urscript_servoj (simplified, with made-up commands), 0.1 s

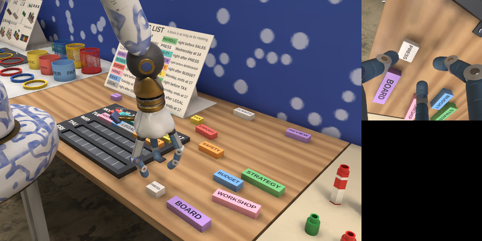R joints 50 31 10 130 -4 14 -36, 351 -230 76, 12 -1 -99, 99 -3 12, 48, tips 0 -44 147, 22 13 147, -23 14 147. Torso joints 565. Base. Camera -108 -722 514, 66 61 -44, 68 -73 1
servoj([0.8725, 0.5403, 0.1734, 2.2615, -0.0677, 0.2525, -0.6300])
rq_move(169)
set_thumb([0.000, -0.044, 0.147])
set_index([0.022, 0.013, 0.147])
set_middle([-0.023, 0.014, 0.147])
set_torso([0.565])
set_base([0.000, 0.000, 0.0000])

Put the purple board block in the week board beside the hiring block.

servoj([0.9985, 0.5893, 0.1952, 2.1528, -0.0843, 0.3231, -0.7206])
rq_move(170)
set_middle([-0.022, 0.014, 0.147])
